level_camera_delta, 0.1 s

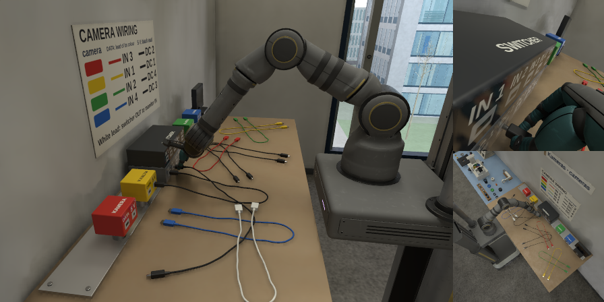R -150 459 911, -41 90 14, 9 -11 99, 2, tips 13 29 104, 13 49 105, 5 38 53. Base. Camera 495, 0 41 91, 100 -1 0

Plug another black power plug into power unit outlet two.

R493501498500504500498t502517494i503482493m500500500
